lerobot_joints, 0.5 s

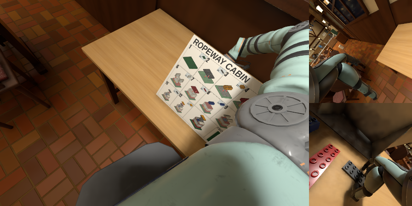R joints 59 86 -108 59 -35 82 11, 339 -559 701, 0 0 -100, -3 100 0, 27, tips 13 11 91, 13 66 91, 6 36 62. L joints 149 49 -94 100 130 -94 109, 468 3 1179, 0 0 -100, -100 0 0, 81, tips 13 10 103, 18 -89 104, 3 -90 105. Torso joints 183. Base. Head -30 55. Camera 156 -39 1278, 32 -29 -90, -49 -87 10
{"right_j1.pos": 58.7, "right_j2.pos": 85.9, "right_j3.pos": -107.5, "right_j4.pos": 59.1, "right_j5.pos": -35.2, "right_j6.pos": 81.7, "right_j7.pos": 10.8, "right_grip.pos": 34, "right_thumb_x.pos": 12.6, "right_thumb_y.pos": 11.2, "right_thumb_z.pos": 91.0, "right_index_x.pos": 13.1, "right_index_y.pos": 66.3, "right_index_z.pos": 91.3, "right_middle_x.pos": 5.7, "right_middle_y.pos": 36.1, "right_middle_z.pos": 62.3, "left_j1.pos": 149.0, "left_j2.pos": 49.3, "left_j3.pos": -94.2, "left_j4.pos": 100.2, "left_j5.pos": 130.2, "left_j6.pos": -94.4, "left_j7.pos": 108.9, "left_grip.pos": 100, "left_thumb_x.pos": 12.7, "left_thumb_y.pos": 10.3, "left_thumb_z.pos": 103.3, "left_index_x.pos": 17.8, "left_index_y.pos": -89.0, "left_index_z.pos": 104.3, "left_middle_x.pos": 3.4, "left_middle_y.pos": -89.5, "left_middle_z.pos": 105.2, "t1.pos": 183.1, "forward.pos": 0.0, "left.pos": 0.0, "turn_left.pos": 0.0, "pan.pos": -30.0, "tilt.pos": 55.0}

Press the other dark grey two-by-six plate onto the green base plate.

{"right_j1.pos": 58.4, "right_j2.pos": 85.5, "right_j3.pos": -107.5, "right_j4.pos": 58.5, "right_j5.pos": -35.1, "right_j6.pos": 81.8, "right_j7.pos": 10.5, "right_grip.pos": 34, "right_thumb_x.pos": 13.2, "right_thumb_y.pos": 11.1, "right_thumb_z.pos": 90.9, "right_index_x.pos": 12.9, "right_index_y.pos": 66.4, "right_index_z.pos": 91.3, "right_middle_x.pos": 5.7, "right_middle_y.pos": 36.2, "right_middle_z.pos": 62.4, "left_j1.pos": 149.0, "left_j2.pos": 49.3, "left_j3.pos": -94.2, "left_j4.pos": 100.2, "left_j5.pos": 130.2, "left_j6.pos": -94.4, "left_j7.pos": 108.9, "left_grip.pos": 100, "left_thumb_x.pos": 12.7, "left_thumb_y.pos": 10.3, "left_thumb_z.pos": 103.3, "left_index_x.pos": 17.8, "left_index_y.pos": -89.0, "left_index_z.pos": 104.3, "left_middle_x.pos": 3.4, "left_middle_y.pos": -89.5, "left_middle_z.pos": 105.2, "t1.pos": 183.1, "forward.pos": 0.1, "left.pos": 0.0, "turn_left.pos": 0.0, "pan.pos": -29.9, "tilt.pos": 54.9}
